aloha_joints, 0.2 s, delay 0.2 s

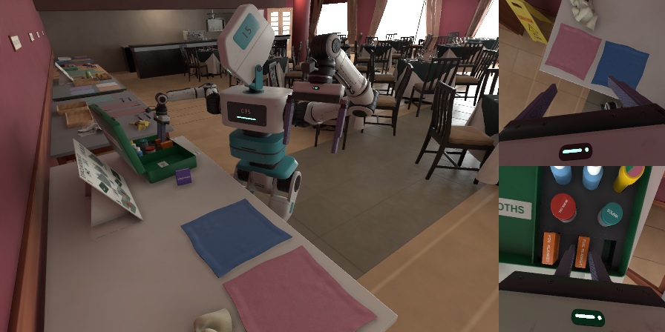R joints 91 143 -91 111 91 -79 -11, 105 -639 866, 18 -7 -98, -36 -93 1, 33. L joints 129 57 -87 78 -83 112 -157, 486 400 1188, 31 0 -95, 0 -100 0, 128. Torso joints 302. Base. Camera 1168 597 1500, -76 -44 -48, -48 87 -3
[2.251, 0.995, -1.522, 1.368, -1.440, 1.962, -2.737, 1.00, 1.589, 2.493, -1.593, 1.936, 1.584, -1.375, -0.188, 0.26, 0.302, 0.000, 0.000, 0.000]

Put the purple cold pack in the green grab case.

[2.250, 0.995, -1.522, 1.368, -1.440, 1.962, -2.737, 1.00, 1.545, 2.491, -1.471, 1.938, 1.649, -1.451, -0.179, 0.26, 0.302, 0.000, 0.000, 0.000]
